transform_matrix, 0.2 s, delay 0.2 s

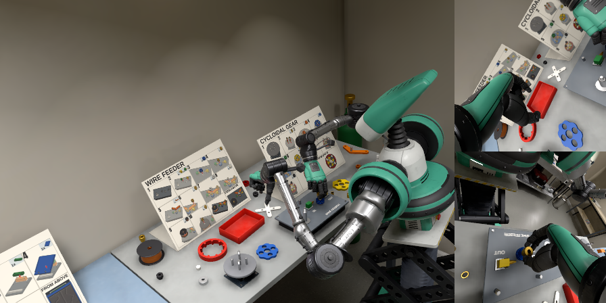R 355 57 92, 1 -1 -100, -73 68 -1, 16, tips 15 31 124, 24 63 125, 6 62 124, -10 41 58, -21 40 52. L 455 305 206, 17 5 -98, -76 64 -10, 33, tips 15 -14 124, 15 -79 126, 7 -44 74, -10 -41 66, -21 -39 59. Base. Camera -353 1464 1169, 56 -68 -48, -81 -58 -12
right matrix: -0.679 -0.734 0.005 0.355 -0.734 0.679 -0.012 0.057 0.005 -0.012 -1.000 0.092; gripper: 0.016; thumb: 0.015 0.031 0.124; index: 0.024 0.063 0.125; middle: 0.006 0.062 0.124; ring: -0.010 0.041 0.058; little: -0.021 0.040 0.052
left matrix: -0.624 -0.763 0.168 0.455 -0.768 0.639 0.046 0.305 -0.142 -0.100 -0.985 0.206; gripper: 0.033; thumb: 0.015 -0.014 0.124; index: 0.015 -0.079 0.126; middle: 0.007 -0.044 0.074; ring: -0.010 -0.041 0.066; little: -0.021 -0.039 0.059
base: 0.000 0.000 0.000

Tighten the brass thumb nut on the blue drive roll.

right matrix: -0.999 0.037 -0.005 0.354 0.037 0.999 -0.001 0.057 0.005 -0.001 -1.000 0.093; gripper: 0.002; thumb: 0.016 0.044 0.121; index: 0.023 0.058 0.124; middle: 0.006 0.057 0.123; ring: -0.010 0.042 0.056; little: -0.021 0.041 0.051
left matrix: -0.624 -0.763 0.168 0.454 -0.768 0.639 0.047 0.305 -0.143 -0.100 -0.985 0.206; thumb: 0.015 -0.013 0.125; index: 0.015 -0.080 0.126; middle: 0.007 -0.044 0.073
